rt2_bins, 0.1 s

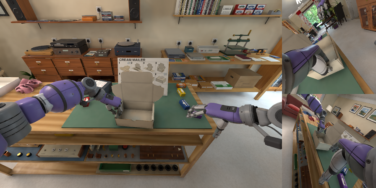R 419 -247 1005, 17 19 -97, 65 72 25, 96, tips 15 -12 123, 21 106 124, 4 106 125, -12 107 122. L 564 135 904, 1 -11 -99, 0 99 -11, 0, tips 15 -40 123, 16 -57 124, 6 -45 63, -10 -43 55. Base. Head 0 38. Camera 152 0 1372, 79 0 -62, 0 -100 0

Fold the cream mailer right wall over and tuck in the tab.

0 128 128 128 128 128 128 0 128 128 128 128 128 128 128 128 128 128 128 128 127 129 128 128 128 128 255 128 128 128 128 128 128 128 128 128 128 128 128 130 128 128 128 128
